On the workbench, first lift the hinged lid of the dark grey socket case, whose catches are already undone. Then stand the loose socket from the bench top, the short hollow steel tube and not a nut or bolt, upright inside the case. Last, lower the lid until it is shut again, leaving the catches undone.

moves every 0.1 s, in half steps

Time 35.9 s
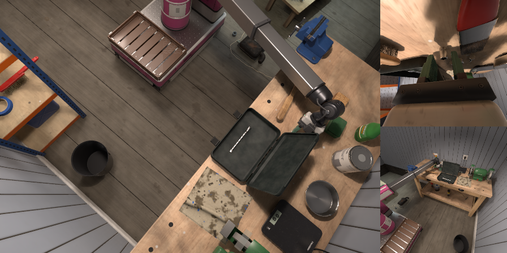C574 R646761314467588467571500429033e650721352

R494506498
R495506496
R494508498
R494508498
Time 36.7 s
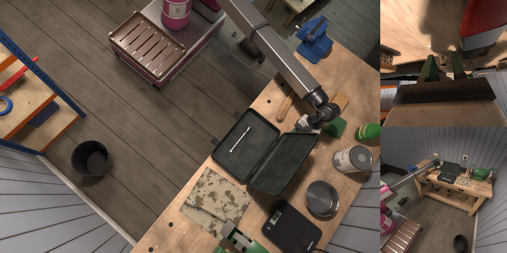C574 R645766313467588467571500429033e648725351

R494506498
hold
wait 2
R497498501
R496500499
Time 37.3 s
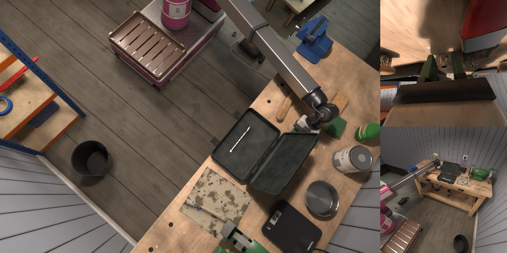C574 R644767313467588467571500429033e648726350

R497502497
R497500497
hold
hold
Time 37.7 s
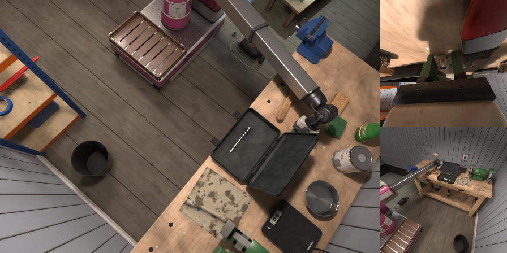C574 R644767312467588467571500429033e648727350

R497496501500498500493
hold
hold
R500496500498500499493
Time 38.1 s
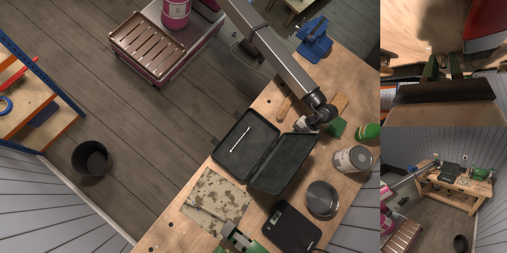C574 R644767312467588466571500430021e647727350

R500496500500500500493
R497496501500500500493
hold
R497496501500500500493
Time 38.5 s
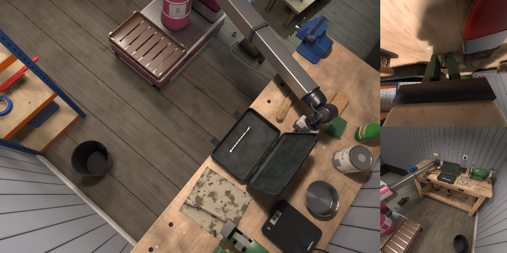C574 R644767312467588466571500430019e647727350

R500496500500500500493
hold
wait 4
R499492502
R503488505
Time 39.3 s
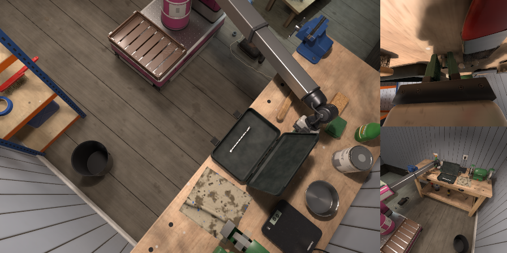C574 R644767312467588466571500430018e648726350

R506482508
R507478511
R509472511
R510466514
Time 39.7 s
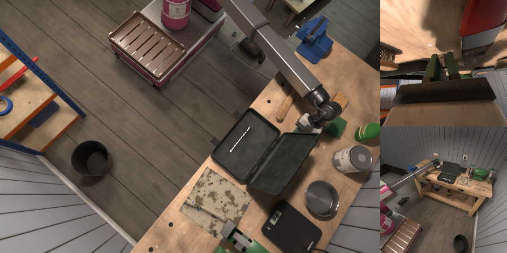C574 R646763314467588466571500430018e649723352

R510462514
R505460516
R494456525
R482456536
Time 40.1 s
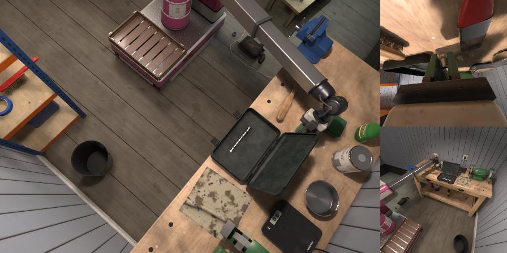C574 R647756317467588466571500430018e650716355

R470462540
R462472538
R453482535
R444488534
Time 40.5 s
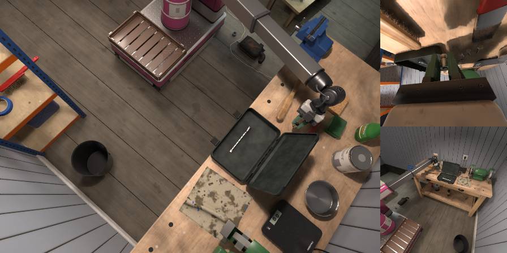C574 R640751325467588466571500430018e644712363

R439492530
R441492526
R445494520
R450494511
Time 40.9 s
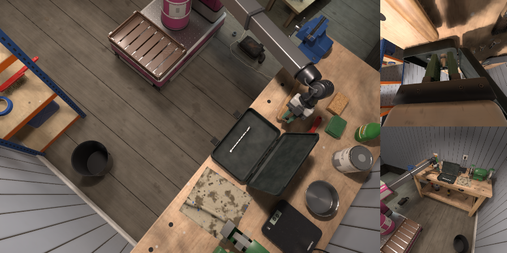C574 R629750331467588466571500430018e633711369

R454496497
R456496485
R454496474
R451496465
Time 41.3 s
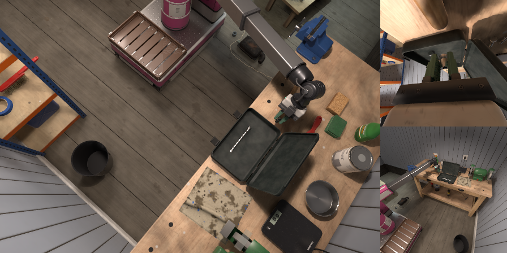C574 R620750328467588466571500430018e625711367

R449498458
R452498454
R454498455
R456500454
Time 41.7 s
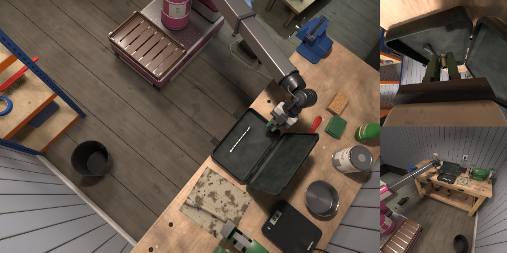C574 R610750319467588466571500430018e616711358

R458500454
R459502453
R459502453
R460504455
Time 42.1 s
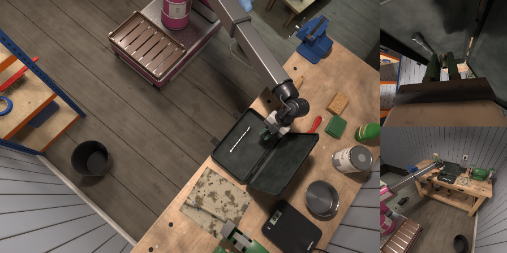C574 R602751310467588466571500430018e609712349

R463506458
R465508461
R471512467
R475516473
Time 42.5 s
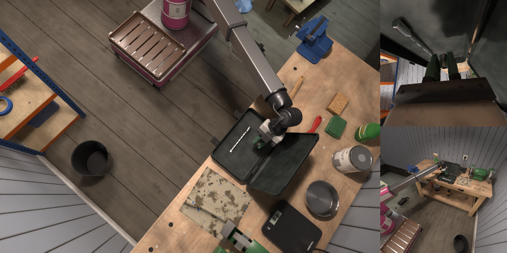C574 R596753302467588466571500430018e603714341

R481522481
R484524484
R487524487
R489522490
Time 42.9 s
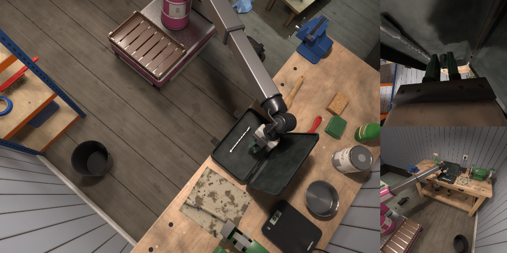C574 R593758298467588466571500430018e601719338

R492516493
R495510496
R498504499
hold
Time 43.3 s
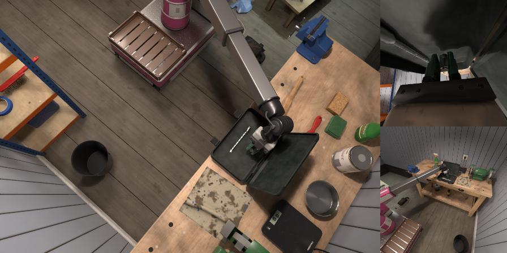C574 R592762297467588466571500430018e600722337

hold
hold
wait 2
R498500499
R498504499
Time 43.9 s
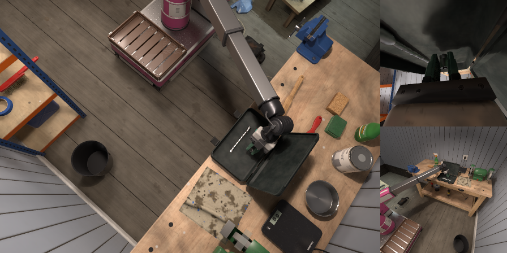C574 R592762297467588466571500430018e600722337

R497506501
R497506501
R497506501
R500504500
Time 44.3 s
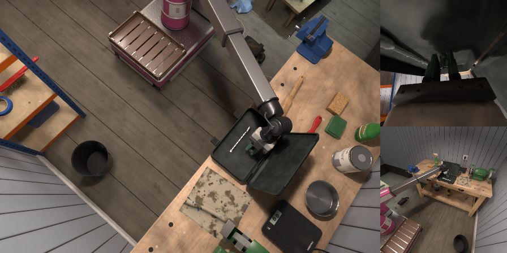C574 R592764297467588466571500430018e600724337

R499502502
hold
R497500501
R498500499
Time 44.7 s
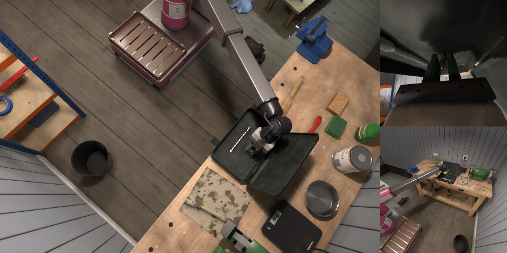C574 R592765297467588466571500430018e600725337

R498502499
hold
R497500501
R497500501
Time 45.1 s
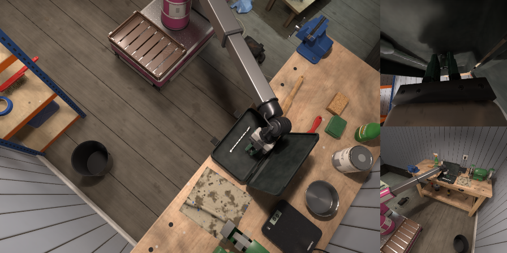C574 R592766297467588466571500430018e600725337

R497502501
hold
R499500502
hold
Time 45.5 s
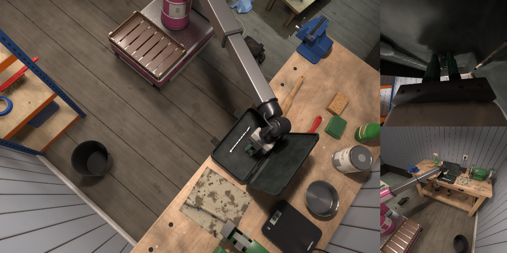C574 R592766297467588466571500430018e600726337

R499500502
R498496499
hold
hold
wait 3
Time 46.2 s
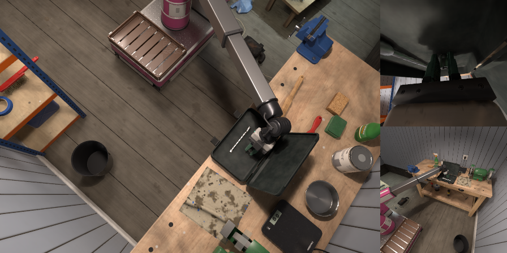C574 R592766297467588466571500430018e600726337

R499496502500500500515
R499498502501500498508
hold
hold
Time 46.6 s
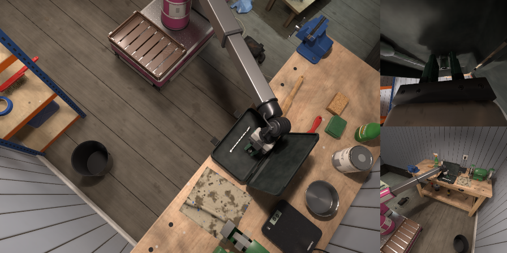C574 R592766297468588466571499430026e600726337

R498496499
hold
R497496501500500500514
hold
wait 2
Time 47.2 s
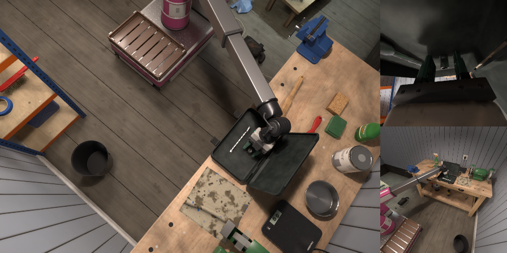C574 R592766297467588466571500430040e600726337

R499494502
R501490503
R504482506
R506476508
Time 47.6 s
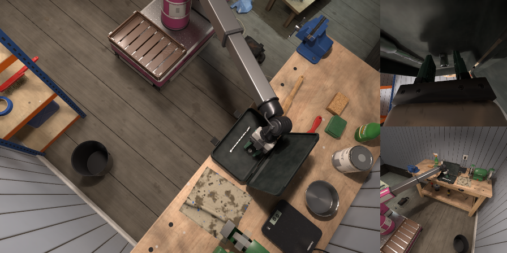C574 R593764298467588466571500430040e600725337

R507472511
R507470511
R505472510
R504478508
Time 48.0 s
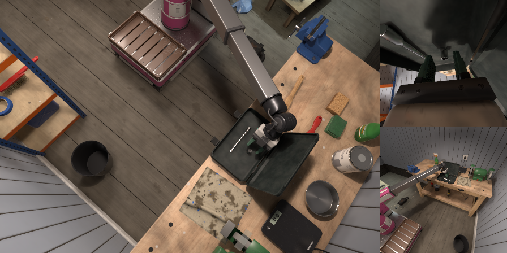C574 R594759300467588466571499430040e602720339

R503486505
hold
hold
hold
R498492499501500498500
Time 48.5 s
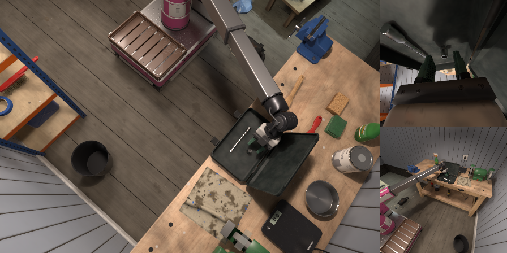C574 R595758300467588466571500430040e602719340

R500484500501500496500
R500476500504500495500
R502470501504498495500
R503462497504498493500
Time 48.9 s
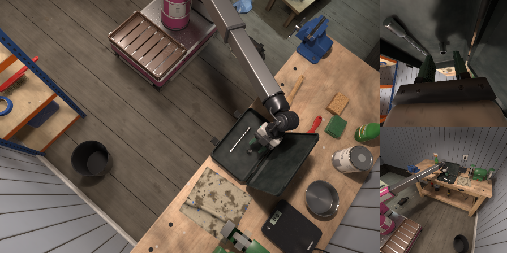C574 R596754300471590468572499430040e601715339

R505454497503496491500
R506446496506496487500
R509442497507496485500
R511438491507494485500
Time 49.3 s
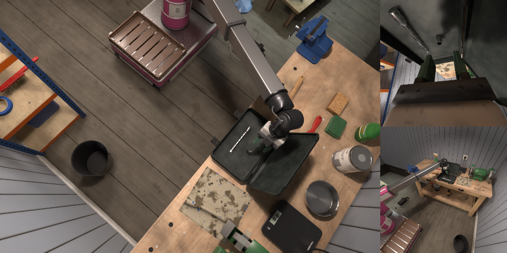C574 R597744299479594471573495432040e599705336

R512438489507494485500
R511438487508494484500
R513440485508496484500
R512440483506496483500
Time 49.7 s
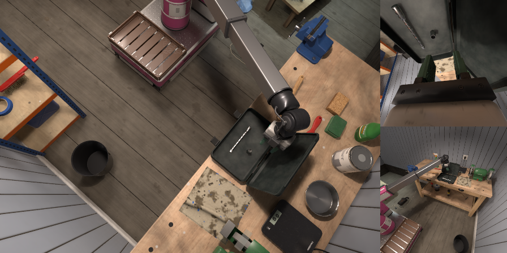C574 R600732296491597476575491434040e597692332

R513444481506496483500
R513446481506496483500
R517446480508496482500
R520446477508496482500
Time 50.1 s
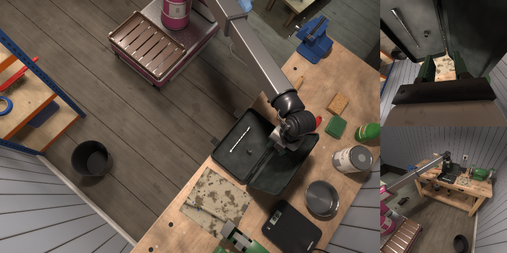C574 R604722292503598480575485436040e595682326

R524446472507496479500
R529450470507496479500
R532456467506498481500
R539470465504498489500
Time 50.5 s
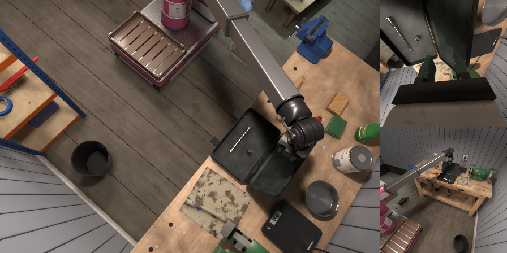C574 R610713285516598485574478437040e594673317

R542484463502498494500
R539496467
R531502470
R521508482
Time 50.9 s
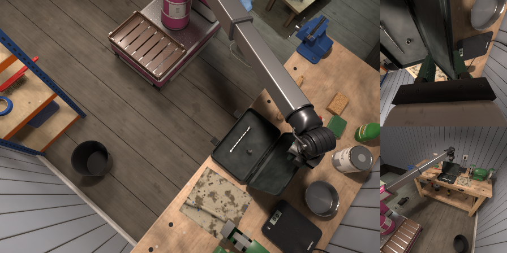C574 R618713279517597486574477437040e601672309

R512516489
R506518496
R503518499
R500514500
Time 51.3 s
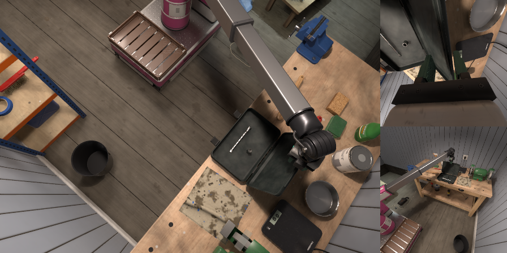C574 R619717278517597486574477437040e603675308

R498512499
hold
hold
R497496501
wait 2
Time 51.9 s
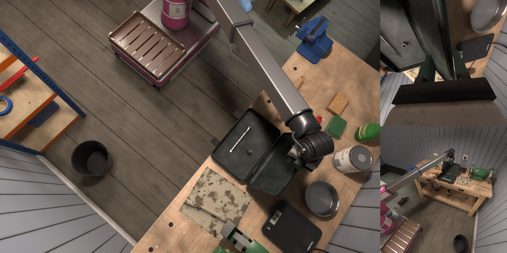C574 R619719278517597486574477437040e603677308

R494496504
R491496508502500501500
R488494511503500503500
R486490510504500506500
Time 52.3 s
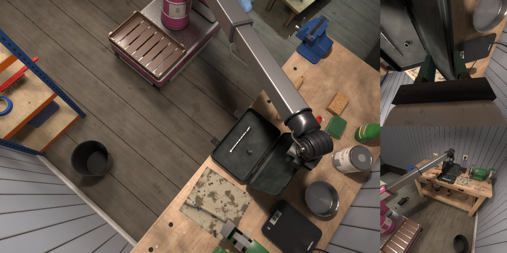C574 R618718279516598487575479437041e602677308

R483486513504500506500
R480486515506500506500
R478486516506500506500
R480486516506500508495
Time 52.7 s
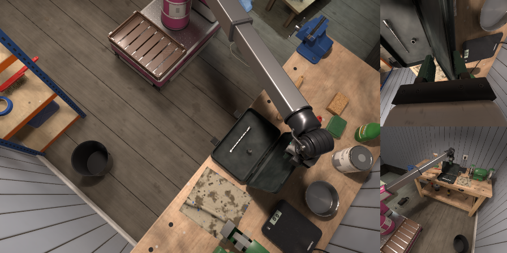C574 R614716282512599491576485436041e601674309

R480486516506502508500
R482488515508502509491
R483490513506500506500
R483490513506500506496
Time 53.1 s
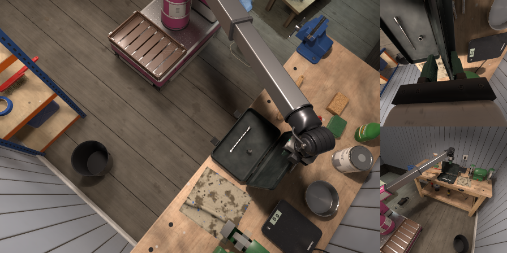C574 R611715284506600495576492435028e601673310

R483490513504500506500
R485490512504500506496
R486492510505500504500
R489492509503500503496
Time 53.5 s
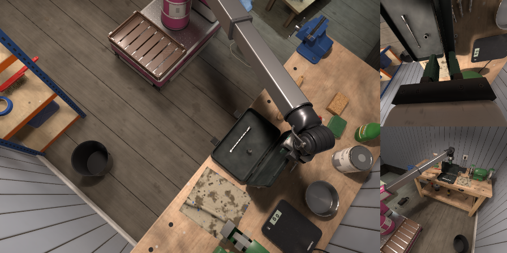C574 R608713286503600499576497435020e600671310

R489494509503500503500
R491494508503500503496
R492496504
R495496503
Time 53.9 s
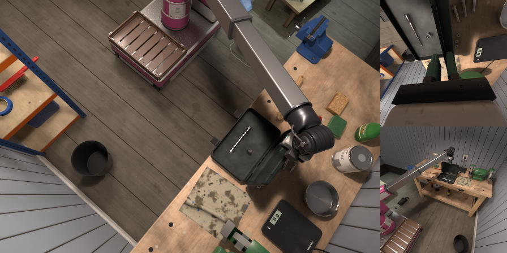C574 R607713287501600500576499435016e599671310

R497496503
R497496501499500502484
hold
R499496502500500500500
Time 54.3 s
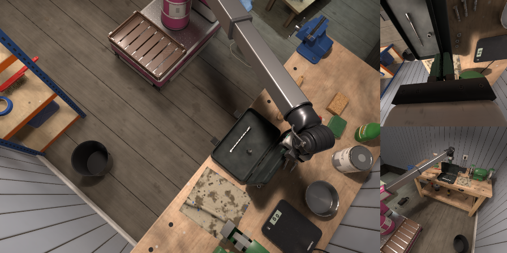C574 R607713288500600500576500436005e600671311

hold
R497496501
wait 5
R494496504499500497500
R491496508497500495500
R487496513494500492500
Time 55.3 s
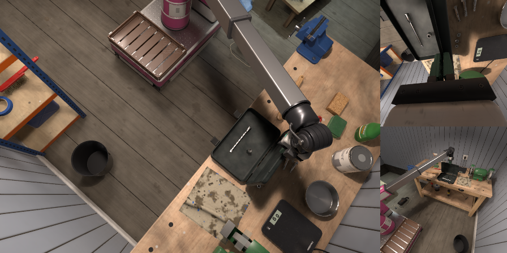C574 R606713288502600498576497436005e598671312

R484496516492502491500
R478498520489502488500
R474498521488500485500
R471500524487500483500
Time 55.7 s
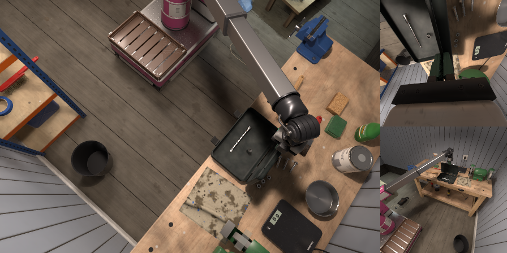C574 R602713292511599491575486436005e591672319

R471502524486500485500
R471502524486500485500
R472504522488500485500
R472504522488500485500
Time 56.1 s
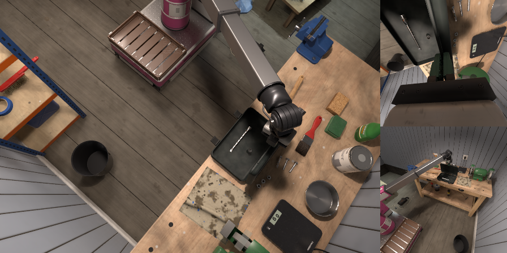C574 R597715297522596482573472438005e581674328

R472506522488500485500
R472508522486500485500
R473508523487500483500
R474510521486500485500
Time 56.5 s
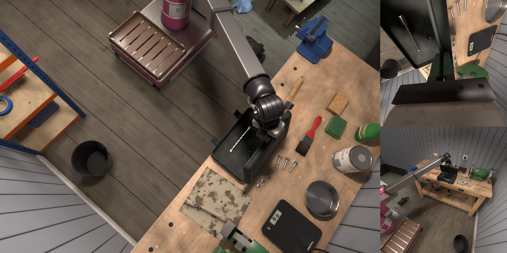C574 R592717301532591473569458441005e572679336

R474510521488500485500
R474512521488500485500
R476512521486500485500
R477514520486500485500
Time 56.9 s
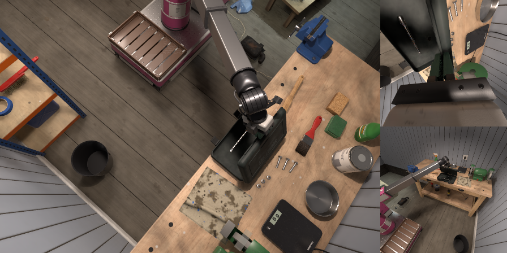C574 R587720305542584465564446446005e563685345

R477516520486500485500
R477516520488500485500
R477518520488500485500
R480516516490500486500
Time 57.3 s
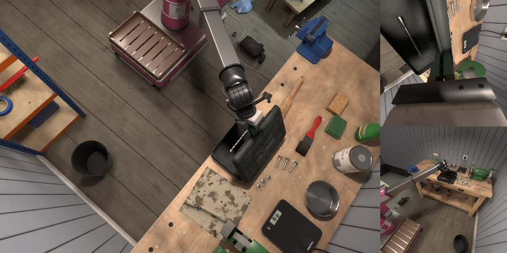C574 R583724308550576458558435451005e555692352

R483512513491500489500
R489508509492500491500
R491506508496500494500
hold
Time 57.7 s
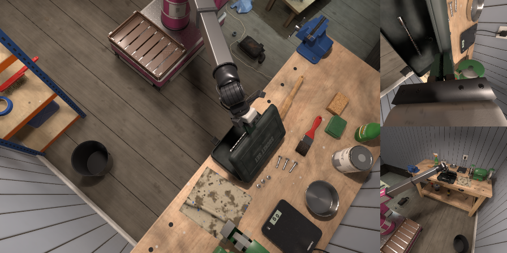C574 R581727310554571455554429454005e551698356

hold
R497498501500500500500
hold
hold
R495500503499500497500
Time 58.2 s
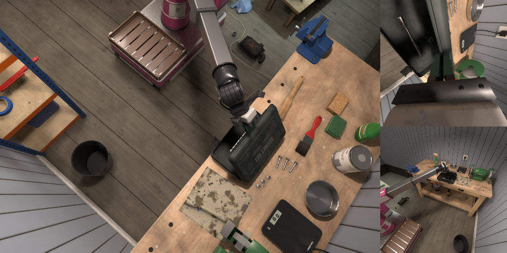C574 R581727310554571454554429454005e550698356

R492504504496500494500
R489508507494500492500
R486512510491502489500
R483520513490502486500
